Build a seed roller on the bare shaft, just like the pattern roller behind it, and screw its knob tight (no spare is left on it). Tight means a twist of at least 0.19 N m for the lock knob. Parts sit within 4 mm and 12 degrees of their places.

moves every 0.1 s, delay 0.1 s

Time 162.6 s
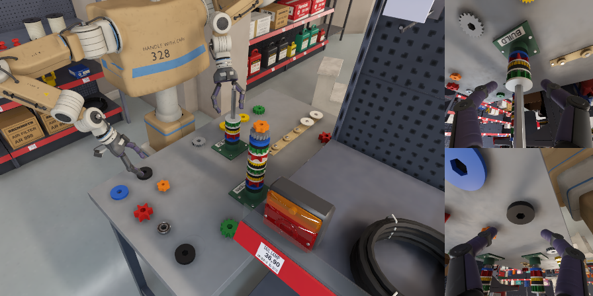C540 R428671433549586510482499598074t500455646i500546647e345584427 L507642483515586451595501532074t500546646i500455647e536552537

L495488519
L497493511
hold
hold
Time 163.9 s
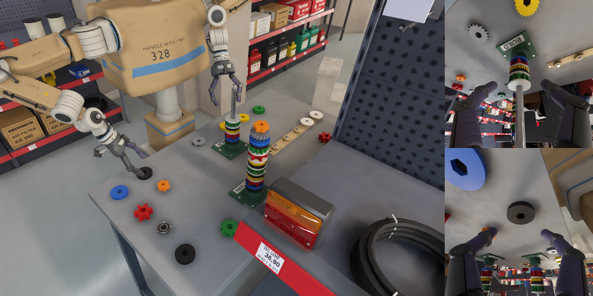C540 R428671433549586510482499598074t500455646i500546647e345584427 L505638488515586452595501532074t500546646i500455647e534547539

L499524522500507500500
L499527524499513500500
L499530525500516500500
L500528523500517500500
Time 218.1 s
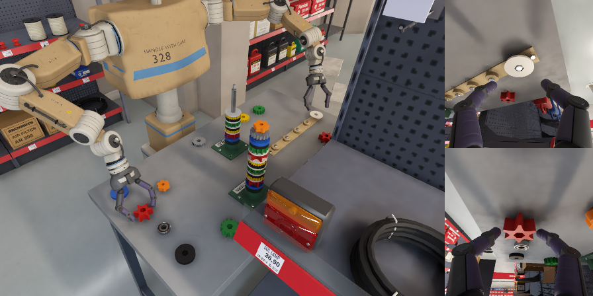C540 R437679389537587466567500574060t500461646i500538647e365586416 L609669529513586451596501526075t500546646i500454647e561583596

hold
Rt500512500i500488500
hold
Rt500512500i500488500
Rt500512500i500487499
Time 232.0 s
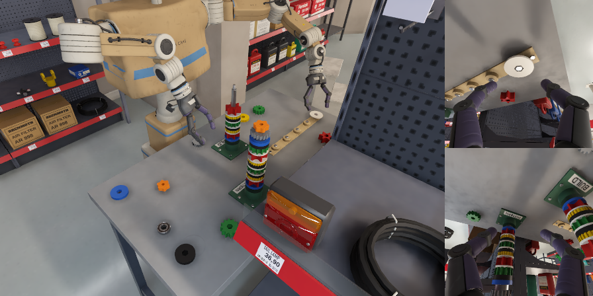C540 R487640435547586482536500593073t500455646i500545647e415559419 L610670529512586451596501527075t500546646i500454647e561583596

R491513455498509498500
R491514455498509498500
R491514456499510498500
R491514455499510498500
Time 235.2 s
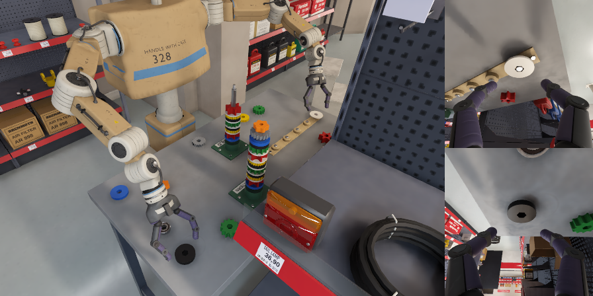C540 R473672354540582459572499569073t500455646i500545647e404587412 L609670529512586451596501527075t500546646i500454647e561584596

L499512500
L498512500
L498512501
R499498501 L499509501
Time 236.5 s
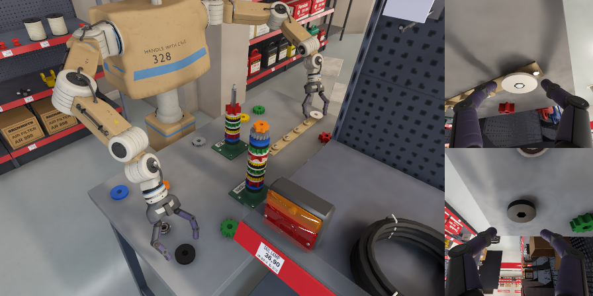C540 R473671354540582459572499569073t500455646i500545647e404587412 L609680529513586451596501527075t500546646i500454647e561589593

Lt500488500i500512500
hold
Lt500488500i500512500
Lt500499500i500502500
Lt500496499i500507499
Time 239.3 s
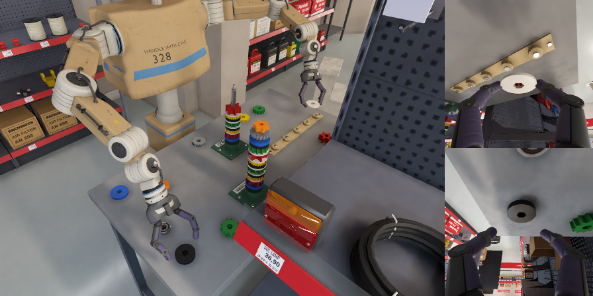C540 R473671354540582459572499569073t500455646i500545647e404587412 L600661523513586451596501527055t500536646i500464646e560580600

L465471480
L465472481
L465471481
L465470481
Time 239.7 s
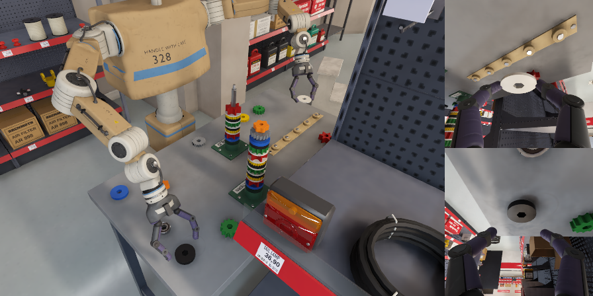C540 R473671354540582459572499569073t500455646i500545647e404587412 L586651516513586451596501526055t500535646i500464646e559574600

L465471481
L464472481500501500500
L463470481
L463470481e498477477
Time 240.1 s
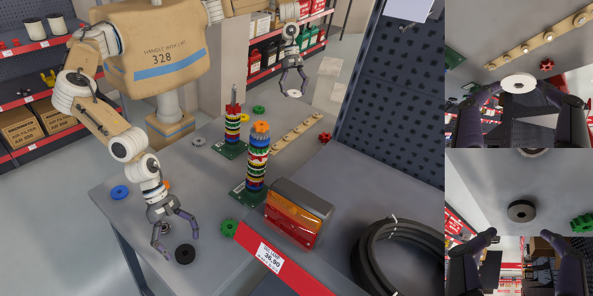C540 R473672354540582459572499569073t500455646i500545647e404588412 L572639508513586451597501526054t500535646i500464646e559568596

L464471481
L464471480
L464472481
L464471481
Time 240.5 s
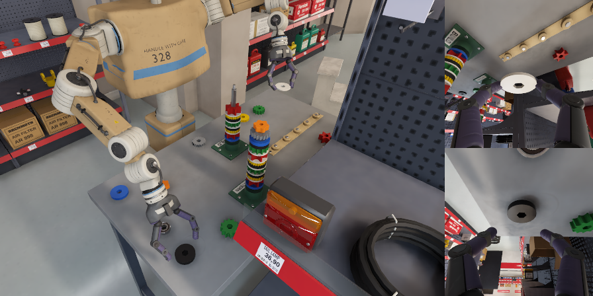C540 R473672354540582459572499569073t500455646i500545647e404587412 L557627499513586451597501526054t500535646i500465646e558559586

L464471481
L464471481e485475472
L464472481
L465473481
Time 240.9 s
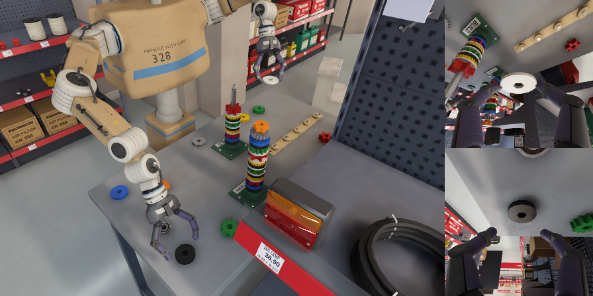C540 R473672354540582459572499569073t500455646i500545647e404587412 L543616491513586451597501526054t500535646i500465646e553549575

L464475480500501501500
L463480480
L464486481
L466492482e478489473
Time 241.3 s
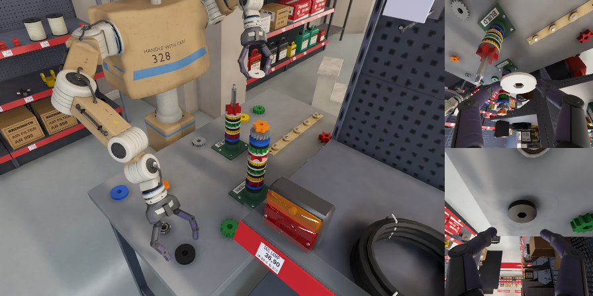C540 R473672354540582459572499569073t500455646i500545647e404587412 L530607484512586451597501525054t500535646i500465646e545541564

L470497485
L473499487
L477501490
L482502492
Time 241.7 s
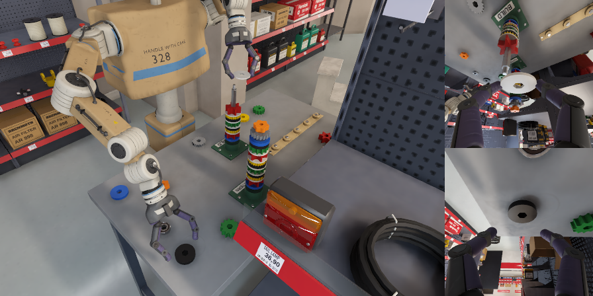C540 R473672354540582459572499569073t500455646i500545647e404587412 L516605476512586451597501525054t500535646i500465646e536537554

L488505496
L494508499
hold
L500501502
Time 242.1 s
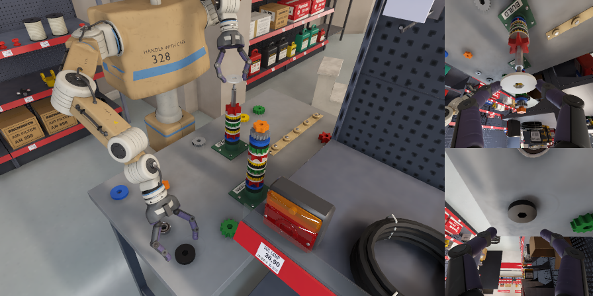C540 R473672354540582459572499569073t500455646i500545647e404587412 L509607472512586451597501525054t500535646i500465646e533537549

hold
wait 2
L500499502
L501499503
hold
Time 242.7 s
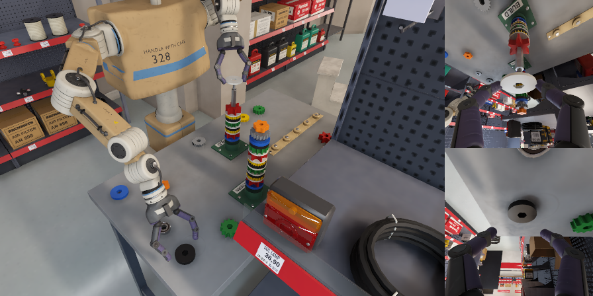C540 R473672354540582459572499569073t500455646i500545647e404587412 L509608472511586451597501525054t500535646i500465646e534538549

hold
hold
hold
L500501501500500499500
L500504501500501499500
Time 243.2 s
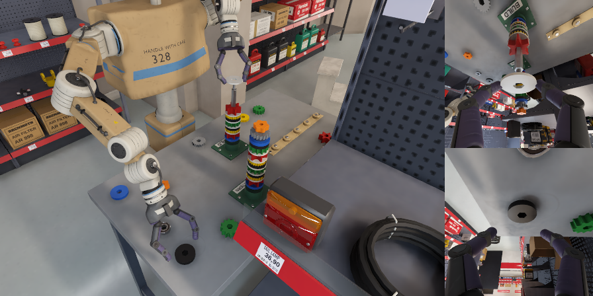C540 R473672354540582459572499569073t500455646i500545647e404587412 L510608473511586451597501525054t500535646i500465646e534538549

L500505502500501499500
L500504502
L500504502
L499505502
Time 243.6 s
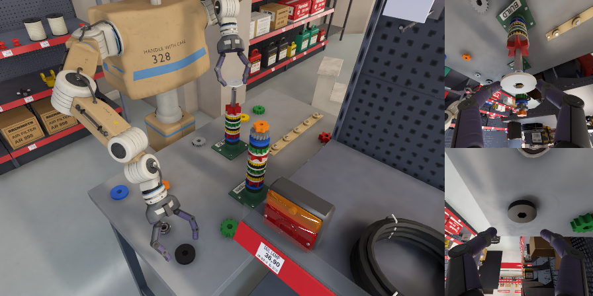C540 R473672354540582459572499569073t500455646i500545647e404587412 L510610472512586451597500524054t500535646i500465646e534539548

L499505502
L500505502
L500504502
L500504502
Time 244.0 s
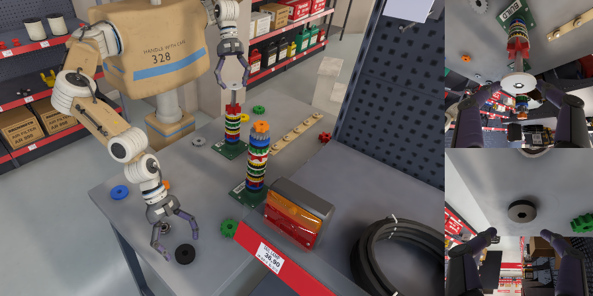C540 R473672354540582459572499569073t500455646i500545647e404587412 L510613472512586451597500524054t500535646i500465646e534540547

L499505503
L499505503
L500505502
L500504502
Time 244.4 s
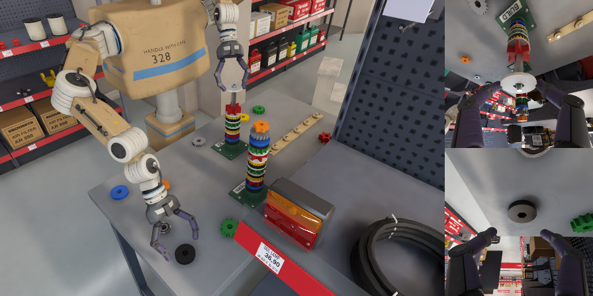C540 R473672354540582459572499569073t500455646i500545647e404587412 L510615473512586451597500524054t500535646i500465646e535541546

L500504502
L500504502
hold
hold
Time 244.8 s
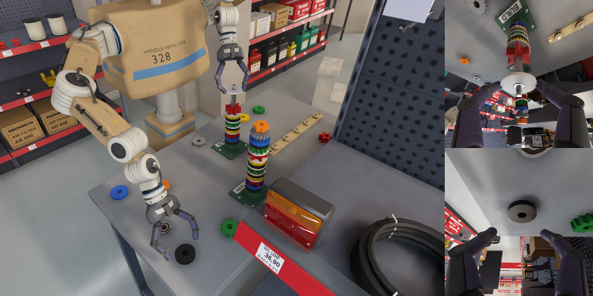C540 R473672354540582459572499569073t500455646i500545647e404587412 L510618473512586451597500524054t500535646i500465646e535542546

hold
L499506502
L499514502
L499520502
L500520502e502510492
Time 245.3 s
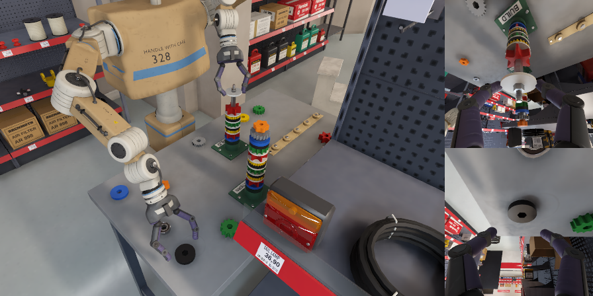C540 R473672354540582459572499569073t500455646i500545647e404587412 L510619473512586451597500524054t500535646i500465646e536544544

L499521502
L499521502
L499518502
L500512502
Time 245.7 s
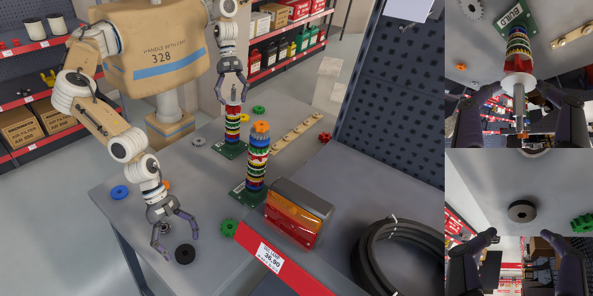C540 R473672354540582459572499569073t500455646i500545647e404587412 L510630473512586451597500524054t500535646i500465646e537549541

hold
L500501502
hold
hold
Lt500495499i500507499
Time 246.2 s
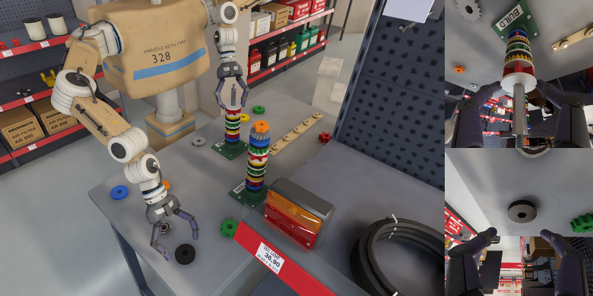C540 R473672354540582459572499569073t500455646i500545647e404587412 L510633473512586451597500524055t500536646i500464646e537551540

Lt500499500i500500501
Lt500502500i500498500
Lt500504500i500496500
Lt500509500i500491500
Lt500509500i500492500
Lt500505500i500495500
hold
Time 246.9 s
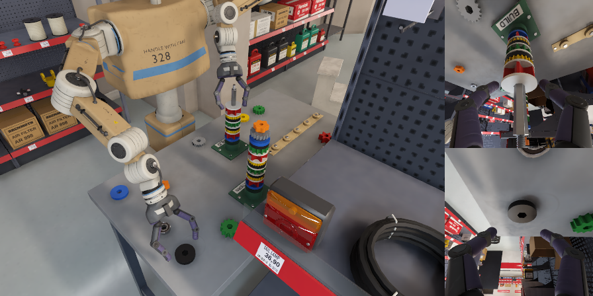C540 R473672354540582459572499569073t500455646i500545647e404587412 L510633473512586451597500524071t500544646i500457647e537551540

L499497504
L498495508
L497492514
L496489519
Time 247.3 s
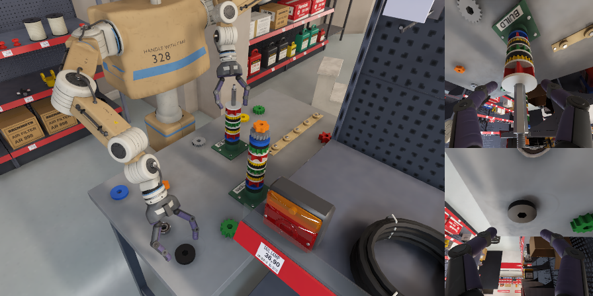C540 R473672354540582459572499569073t500455646i500545647e404587412 L509633474512586451597500524074t500546646i500455647e537550541

L495487522
L494487523
L494487522
L494486522
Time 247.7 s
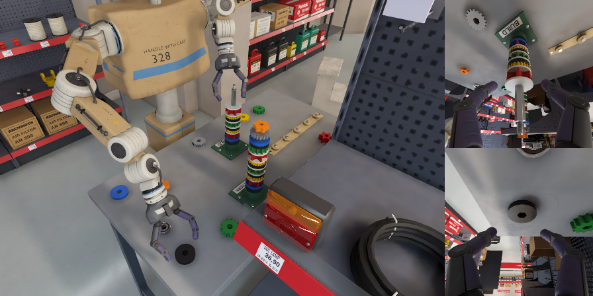C540 R473672354540582459572499569073t500455646i500545647e404587412 L507628481512586450597500524074t500546646i500455647e538546545

L496489518
hold
hold
hold
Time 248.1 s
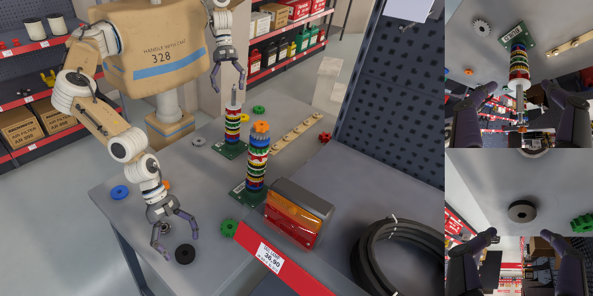C540 R473672354540582459572499569073t500455646i500545647e404587412 L506624488512586450597500524074t500546646i500455647e538542549

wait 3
L499499502
L499499502
hold
hold
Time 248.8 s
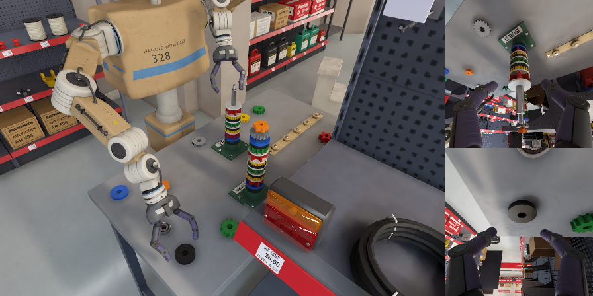C540 R473672354540582459572499569073t500455646i500545647e404587412 L506624488512586451597500524074t500546646i500455647e538542548

L505504506t500497500i500504500
L511510511t500493500i500509500
L518517517t500497500i500503500e517513513
L523521521t500501500i500498500
L526525524500501500500i500496500
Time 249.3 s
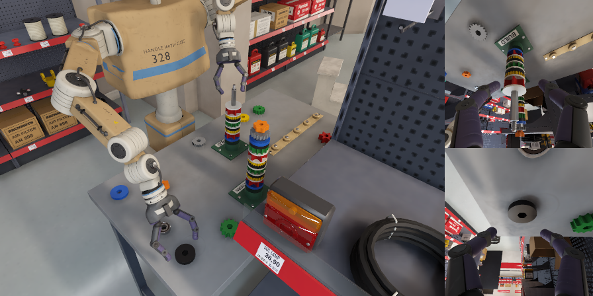C540 R473672354540582459572499569073t500455646i500545647e404587412 L509627490512586451597500524065t500541646i500460647e542545551

L529528526500502500500
L530530528500503500500
L530529530500503499500
L527528532500503499500
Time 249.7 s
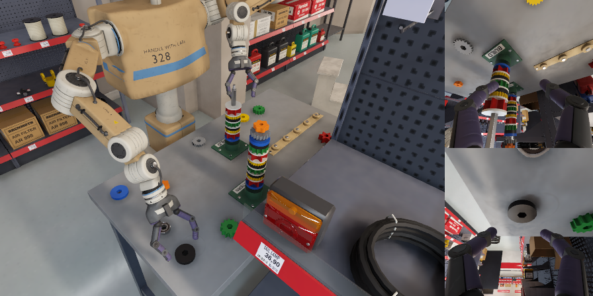C540 R473672354540582459572499569073t500455646i500545647e404587412 L521640500510586450598501521070t500544646i500457647e554557563

L525526533500503500500
L523524537500503500500
L522522539500503500500
L518519541500503500500
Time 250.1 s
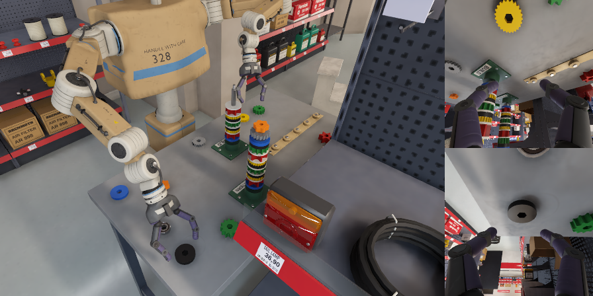C540 R473672354540582459572499569073t500455646i500545647e404587412 L532651514508586450599500517070t500544646i500457647e561572586

L516517542
L515517544500502499500
L514518542500502499500
L512519536500502500500
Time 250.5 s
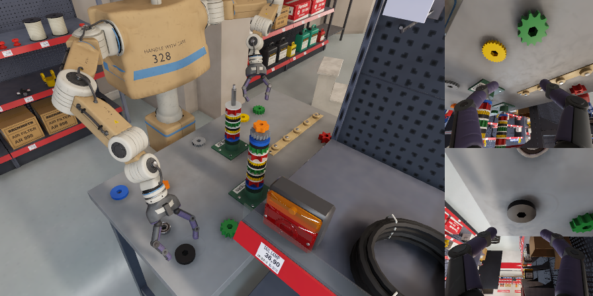C540 R473671354540582459572499569073t500455646i500545647e404587412 L539659530507586450599500514070t500544646i500457647e556582613

L509518528
L505517517
L501514506
L500509501
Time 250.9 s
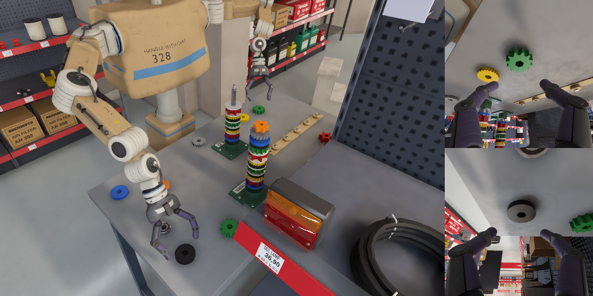C540 R473671354540582459572499569073t500455646i500545647e404587412 L543667542506586450599500512070t500544646i500457647e547586628

hold
hold
hold
hold
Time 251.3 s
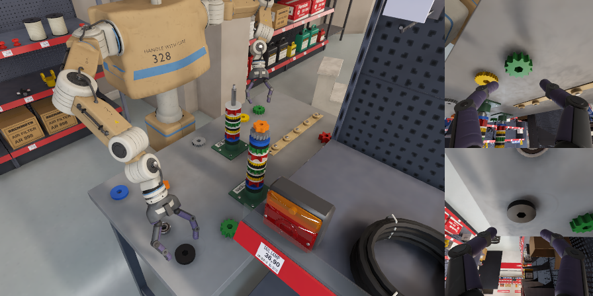C540 R473672354540582459572499569073t500455646i500545647e404587412 L544670542506586450599500512070t500544646i500457647e547586628

hold
L499498499
hold
hold
hold
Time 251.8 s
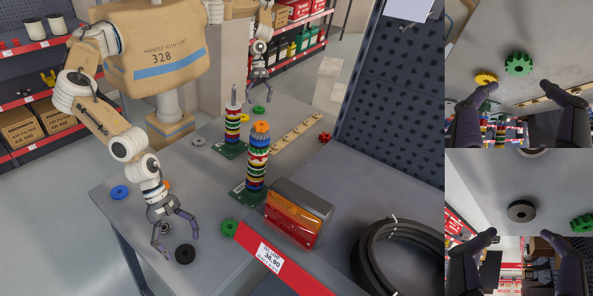C540 R473671354540582459572499569073t500455646i500545647e404587412 L544670542506586450599500512070t500544646i500457647e547586628

L499503500
L499507500
L499511500
L499512500
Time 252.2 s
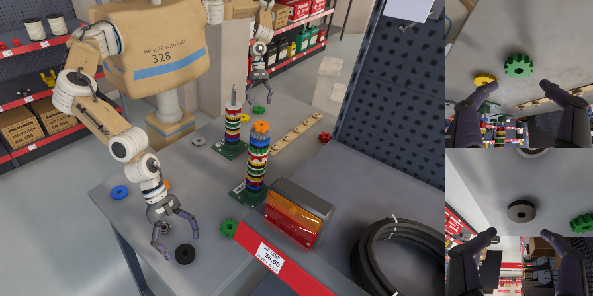C540 R473671354540582459572499569073t500455646i500545647e404587412 L544672542506586450599500512070t500544646i500457647e548587627

L499513500
L499512501
L499509501
L499507501
